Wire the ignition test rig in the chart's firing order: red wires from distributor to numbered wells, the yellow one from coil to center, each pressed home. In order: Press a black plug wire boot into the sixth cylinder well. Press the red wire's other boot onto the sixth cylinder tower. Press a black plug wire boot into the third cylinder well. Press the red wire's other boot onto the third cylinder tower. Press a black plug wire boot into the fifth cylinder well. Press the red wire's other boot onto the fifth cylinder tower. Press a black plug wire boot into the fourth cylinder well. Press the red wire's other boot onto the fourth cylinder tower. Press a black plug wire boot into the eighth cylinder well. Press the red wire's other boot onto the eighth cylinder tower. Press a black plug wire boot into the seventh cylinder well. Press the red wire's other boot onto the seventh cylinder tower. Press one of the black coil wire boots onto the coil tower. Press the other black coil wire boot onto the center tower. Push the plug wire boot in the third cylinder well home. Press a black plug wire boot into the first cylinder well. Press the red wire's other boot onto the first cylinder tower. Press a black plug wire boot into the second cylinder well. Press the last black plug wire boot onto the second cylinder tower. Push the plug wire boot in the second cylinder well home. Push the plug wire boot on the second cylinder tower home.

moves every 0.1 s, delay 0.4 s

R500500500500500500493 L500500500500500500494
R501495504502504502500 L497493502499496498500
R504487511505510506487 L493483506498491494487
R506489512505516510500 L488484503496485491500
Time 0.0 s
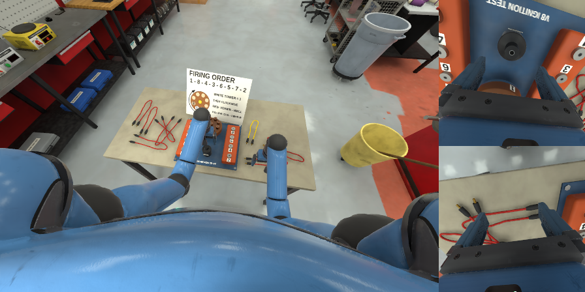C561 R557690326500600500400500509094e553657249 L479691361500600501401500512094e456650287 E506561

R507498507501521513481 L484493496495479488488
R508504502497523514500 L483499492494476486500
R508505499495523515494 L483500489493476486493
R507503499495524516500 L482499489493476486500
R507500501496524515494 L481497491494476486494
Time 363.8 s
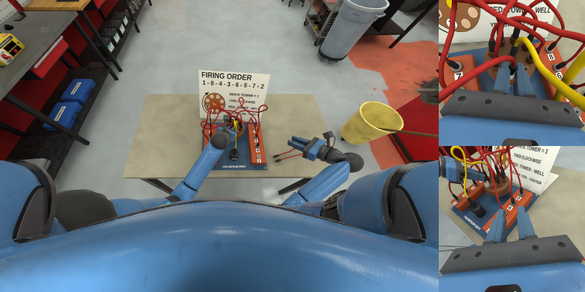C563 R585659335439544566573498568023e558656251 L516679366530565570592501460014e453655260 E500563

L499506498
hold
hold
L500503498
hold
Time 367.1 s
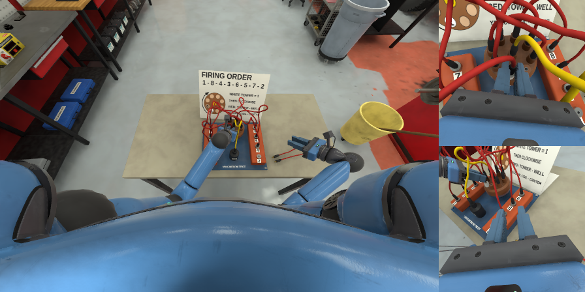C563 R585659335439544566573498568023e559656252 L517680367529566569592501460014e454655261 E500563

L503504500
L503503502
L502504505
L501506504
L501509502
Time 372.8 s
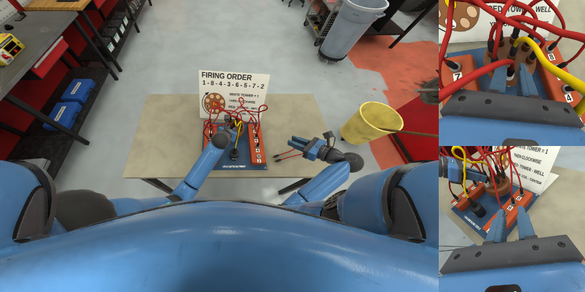C563 R585659335439544566573498568023e559656252 L517679367529565570592501460023e454655261 E500563

L496490489
hold
hold
hold
hold
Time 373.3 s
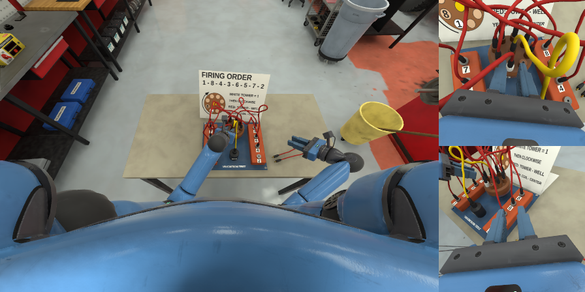C563 R585659335439544566573498568023e559656252 L514671360529565570592501460023e451656257 E500563

hold
hold
R498505501505493492500 L495498486
R497510503510487484500 L491498472
R495511505512484483500 L490499466498500501500
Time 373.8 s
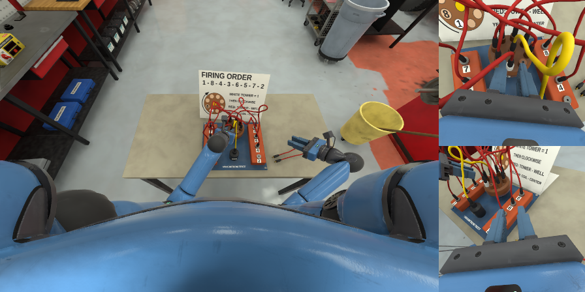C563 R585659335439544566573498568023e558656251 L513671359529565570592501460023e450656256 E500563

R493510505513482485500 L490500466496500501500
R492509507514481487500 L491502467495499502500
R492508508515480489500 L491503468494499503500
R491507509515480491500 L491503468493500502500
R490506510515480491500 L491503470494500502500
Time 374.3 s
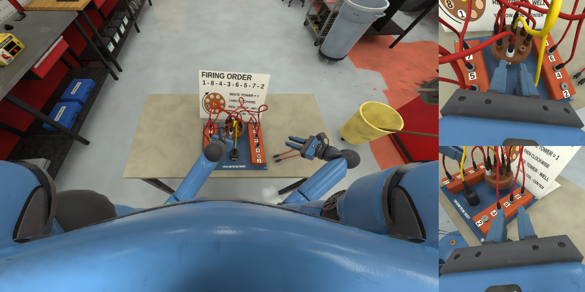C563 R583663337437548560555474579023e560656253 L510670348529567568592501460023e445656249 E500563

R489506511516480491500 L494502482
R489505511516480492500 L498501494499500501500
R489505511516481492500
R490506512517481491500
R491507512517481490500
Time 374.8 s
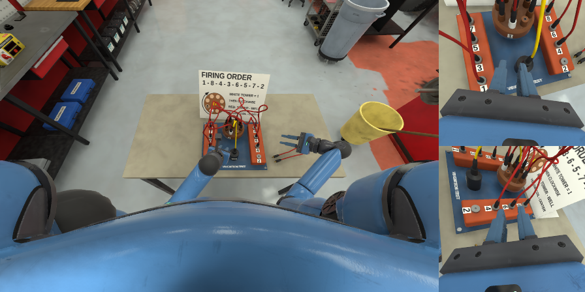C563 R578667343425546548515442580023e565655259 L505672331525575562592501461023e437656240 E500563

R492507512516482489500
R492507512516482489500
R493508511516482489500
R494509510516481488500
R495510509516481488500
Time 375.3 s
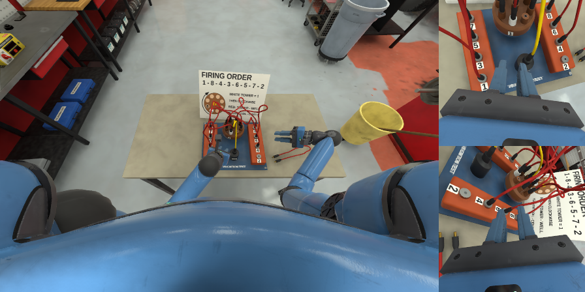C563 R573671349418547533477421556023e569652267 L505672330525575561592501461023e437656240 E500563

R495511508515481488500
R496512507515481488500
R496513505514481489500
R497514503514480489500
R499515501514479489500
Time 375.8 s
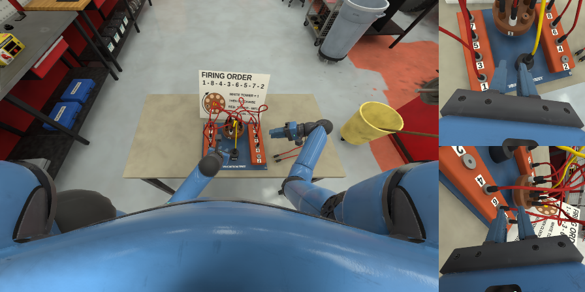C563 R569676356420557519445418517023e572649276 L505672330525575561592501461023e437656240 E500563

R499516498513479490500
R501516496512479490500
R503516494512479490500
R506515492512478490500
R507515491512478491500
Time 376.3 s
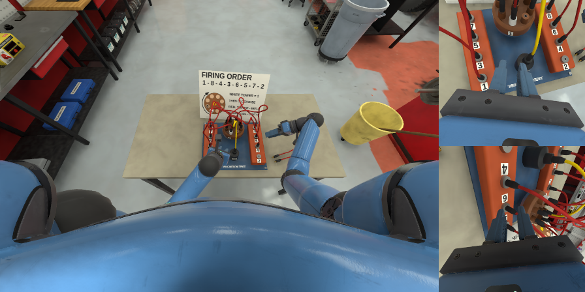C563 R567683358429570507431433471023e571647282 L505672330525575561592501461023e437656240 E500563

R508513490512478491500
R509511489511478491500
R510509489511477492500
R511507489511477492500
R513505489511477492500
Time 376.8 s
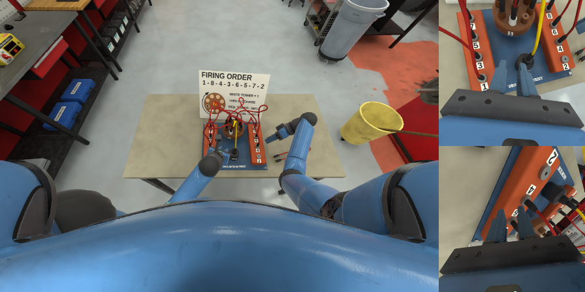C563 R569692354442581497442456431023e569647283 L505672330525575561592501461023e437656240 E500563

R513505488510477492500
R513503487509476492500
R513501488509476492500
R513500488509476492500
R513500487508476492500
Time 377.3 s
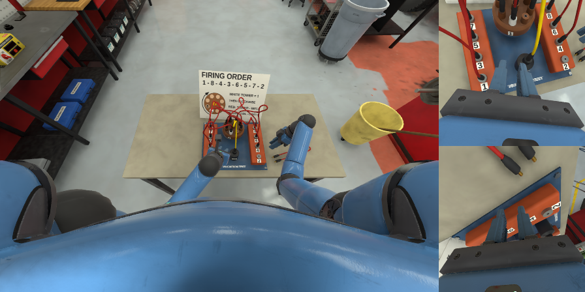C563 R575696347458591493474481405023e567649279 L505672330525575561592501461023e437656240 E500563

R513502486506476492500
R512503488505478493500
R507502493503487496500
hold
hold
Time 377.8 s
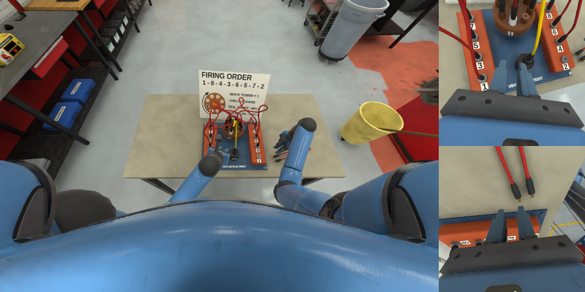C563 R582697340476597493518498402023e564652273 L505672330525575561592501461023e437656240 E500563

R500500500500500500500
hold
R501502500
R504514501500500499500
R507526502501499499500
R504524501
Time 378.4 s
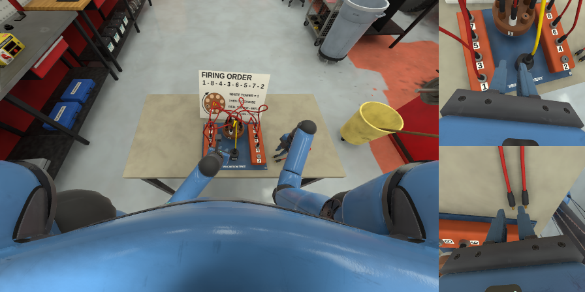C563 R585698337482598494534500406023e563653269 L505672330525575561592501461023e437656240 E500563

R499516501500500499500
R497511500
R497509499
R498507499
R499504499
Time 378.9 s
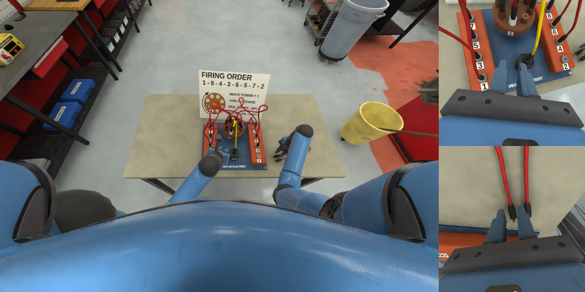C563 R586707338483598494535500406023e563653269 L505672330525575561592501461023e437656240 E500563

R500502500
hold
R500500500500500500477
hold
hold
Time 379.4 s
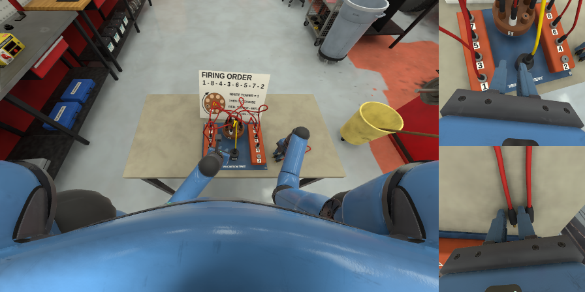C563 R586711338484598494535500406023e562653269 L505672330525575561592501461023e437656240 E500563

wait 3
R500499500
R500491500
R501481500
R500473500
R499470500
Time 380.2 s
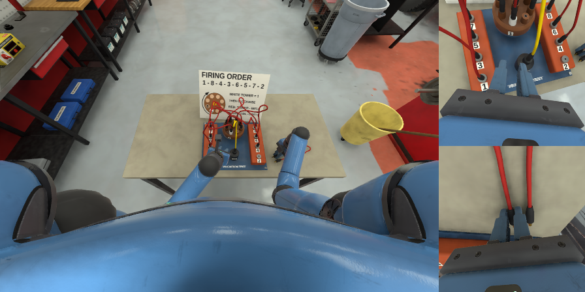C563 R585711338484598494535500406014e562653269 L505672330525575561592501461023e437656240 E500563

R499480500
R500493500
hold
hold
R495496498499510502500 L487497497497497497500
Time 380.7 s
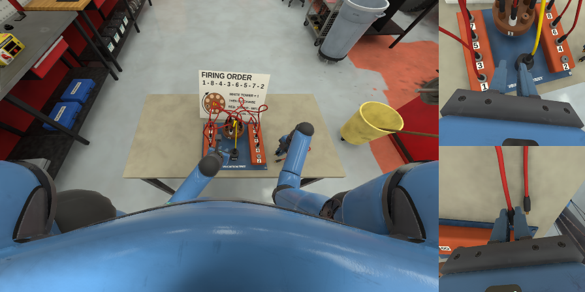C563 R585700338484599494535500406014e562653269 L505672330525575561592501461023e437656240 E500563

R491492496498520504500 L472493495494493494500
R489494495497525505500 L463489499492491490500
R489497495496526505500 L459486504491489488500
R488499496496526506500 L456486507492487487500
R489500497496525506500 L455490508494486487500
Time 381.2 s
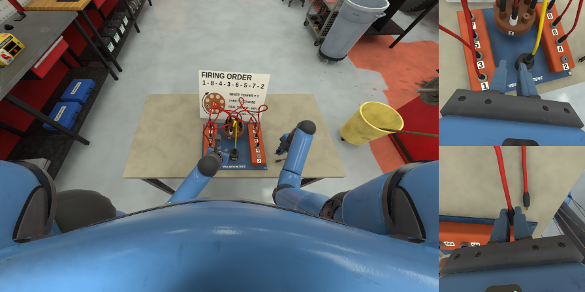C563 R584698337482598494529500404014e562653269 L502672330525576560593499463023e436656238 E500563

R490499497495525505500 L454494508496485487500
R489499497494525506500 L453495507496485487500
R488498497493525506500 L453495506496485487500
R488496497493525505500 L454495506496485487500
R489495498493525505500 L455497507495486487500
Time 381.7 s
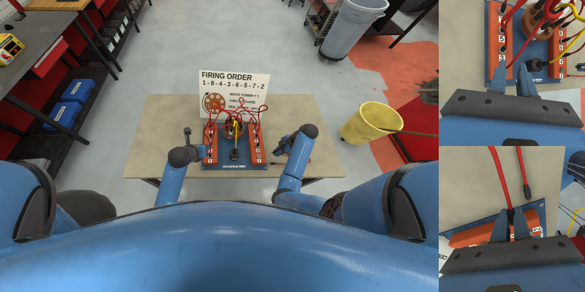C563 R579696336470596499481493402014e561654265 L479665332530578555595473485023e439655231 E500563

R489494498493525506500 L456498508495486487500
R489492498493525506500 L463496505497488489500
R488492497492525505500 L471494501499491492500
R487491496492524506500 L484496499500495496500
R487491496492524506500
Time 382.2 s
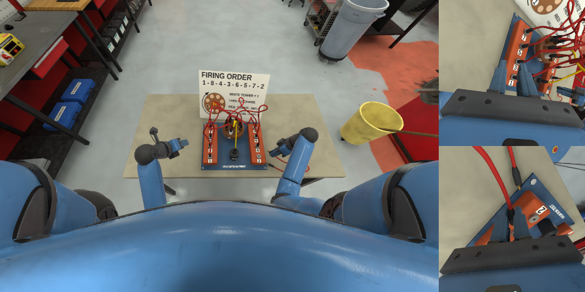C563 R573695335462592504439478424014e559655261 L453663336535574557585449514023e447655231 E500563

R488492495490524507500 L500500499500500500500
R488493495490523508500
R488495496489522508500
R487497495488522509500
R486497494487522510500
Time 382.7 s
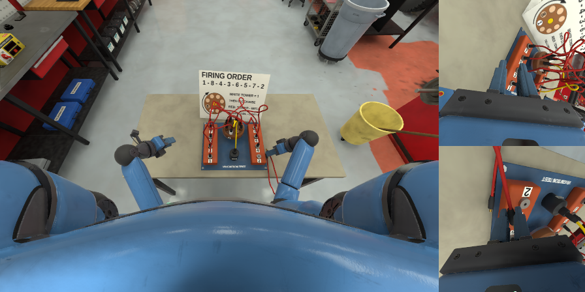C563 R567690333456589511415462464014e557656256 L441661337537571560575439527023e450656235 E500563

R486498493487521511500
R487499492486520511500
R488500492485520512500
R489501494485519513500
R490501495485519513500
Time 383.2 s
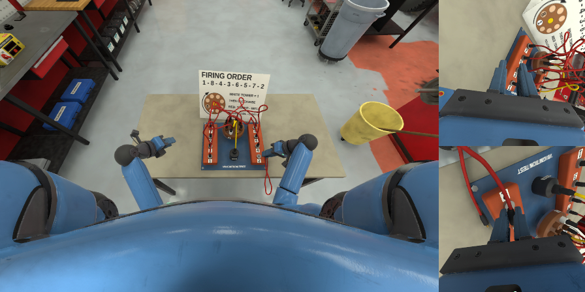C563 R560688330446583513417445512014e555656252 L441661337537571560575439526023e450656235 E500563

R492500495485519514500
R493500496485519515500
R495499497486518515500
R497499498486518515500
R499499500486518516500
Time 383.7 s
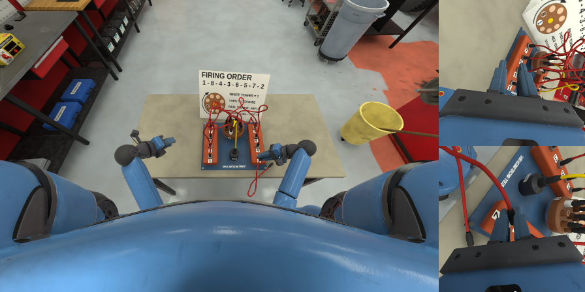C563 R553688326433573514444438556014e553656248 L441661337537571560575439526023e450656235 E500563

R501498501487518517500
R504497503487518517500
R506496504487518517500
R507496505488518518500
R507497505489517519500
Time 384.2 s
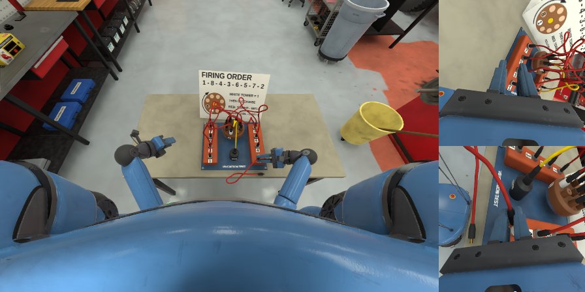C563 R551689325420556522487448584014e552656246 L441661337537571560575439526023e450656235 E500563

R508497507489517519500
R508497509490517519500
R503501512492515517500
R497505513494512514500
R497504508496506508500
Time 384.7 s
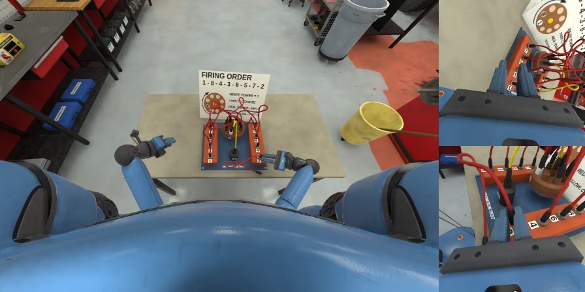C563 R554687327415534540532473591014e550656245 L441661337537571560575439526023e450656235 E500563

R499501503499502503500
hold
hold
R500500499
hold
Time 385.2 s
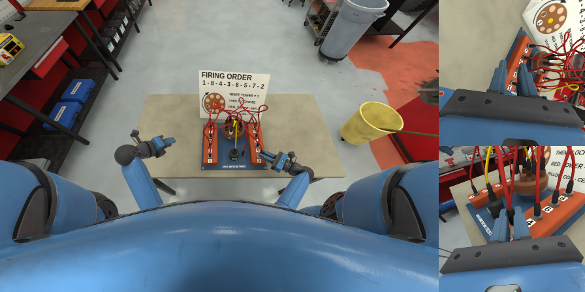C563 R555688332419517556557498582014e549656243 L441661337537571560575439526023e450656235 E500563

hold
R499500499
hold
hold
R500499500
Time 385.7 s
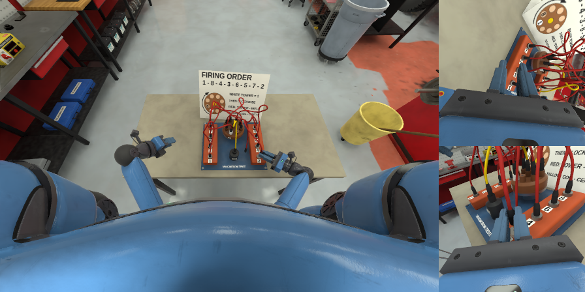C563 R555689332419517557557498582014e549656243 L441661337537571560575439526023e450656235 E500563

hold
R500503500
R499508501
R499509500
R501505497
R502502498
R503502501499500499500
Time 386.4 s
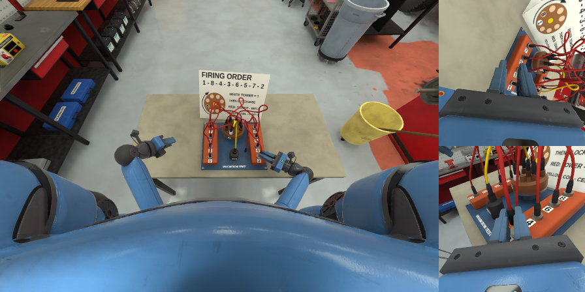C563 R555689332419517557557498582014e549656243 L441661337537571560575439526023e450656235 E500563

R502502502
R499502502
R497503500
R499507499
R500510499 L499500501
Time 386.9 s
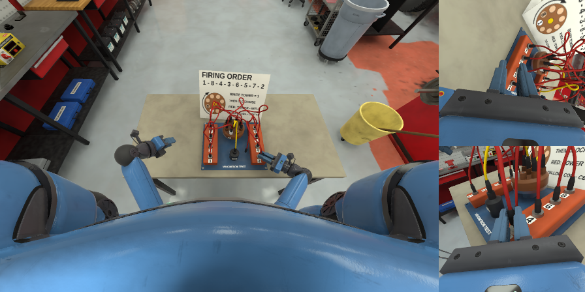C563 R556691332419516557557498582014e550656244 L441661337537571560575439526023e450656235 E500563

R500511499
R499511500
hold
hold
hold
